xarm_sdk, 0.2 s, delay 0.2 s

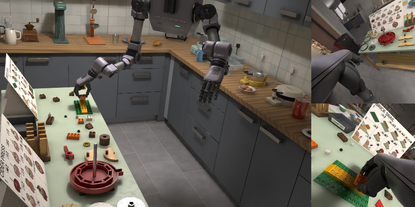R 444 -369 914, 0 0 -100, 68 -74 0, 25, tips 14 26 124, 22 66 125, 5 66 125, -12 43 56, -28 40 51. L 593 425 1179, 0 0 -100, -100 0 0, 96, tips 15 12 123, 26 -105 124, 5 -106 125, -16 -106 122, -40 -102 103. Base. Camera 1994 749 1730, -85 -35 -40, -42 90 10
right.set_servo_cartesian([443.8, -368.6, 914.4, -179.9, 0.3, 42.6])
right.set_gripper_position(222)
right.move_thumb(14.5, 25.8, 124.1)
right.move_index(22.1, 65.7, 125.4)
right.move_middle(5.0, 65.9, 125.0)
right.move_ring(-11.8, 42.7, 55.6)
right.move_little(-27.7, 40.1, 50.6)
left.set_servo_cartesian([592.6, 424.5, 1178.5, 180.0, 0.0, -90.0])
left.set_gripper_position(850)
left.move_thumb(15.0, 12.0, 123.1)
left.move_index(25.9, -105.4, 124.4)
left.move_middle(5.0, -106.2, 125.3)
left.move_ring(-16.1, -106.3, 121.7)
left.move_little(-39.7, -102.0, 103.2)
base.move(0.0, 0.0, 0.0)

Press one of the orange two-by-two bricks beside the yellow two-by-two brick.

right.set_servo_cartesian([444.2, -367.5, 905.4, -179.9, 0.2, 41.3])
right.set_gripper_position(93)
right.move_thumb(19.9, 65.7, 105.8)
right.move_index(20.1, 44.1, 117.3)
right.move_middle(5.0, 46.3, 116.3)
right.move_ring(-11.6, 42.7, 55.5)
right.move_little(-27.4, 39.8, 50.8)
left.set_servo_cartesian([592.7, 424.6, 1178.7, 180.0, 0.0, -90.0])
base.move(0.1, 0.0, 0.0)
